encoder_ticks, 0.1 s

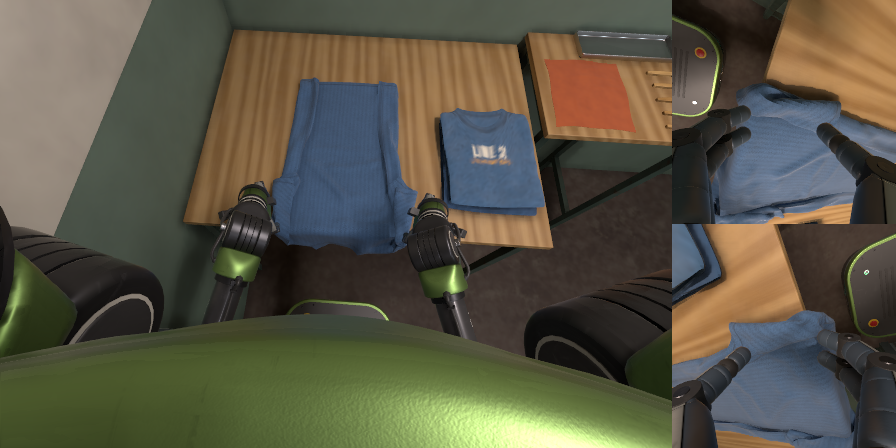R joints -20 -32 135 -33 -57 -135, 374 -181 107, 28 0 -96, -92 29 -27, 65, tips 0 -42 145, 12 40 147, -12 41 147. L joints -14 -32 135 -27 -54 -142, 378 199 107, 28 0 -96, 92 28 27, 65, tips 0 41 146, 12 -40 147, -12 -40 146. Torso joints 655. Base. Camera 84 4 834, 35 3 -94, 7 -100 0
1818,1688,3586,1674,1398,513,65,0,-42,145,12,40,147,-12,41,147,1891,1684,3589,1740,1435,430,65,0,41,146,12,-40,147,-12,-40,146,655,0,0,2048

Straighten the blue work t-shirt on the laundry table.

1839,1745,3603,1709,1320,465,65,0,-42,146,12,41,146,-12,41,147,1903,1739,3607,1764,1352,399,66,0,42,145,12,-40,147,-12,-41,146,655,0,0,2048
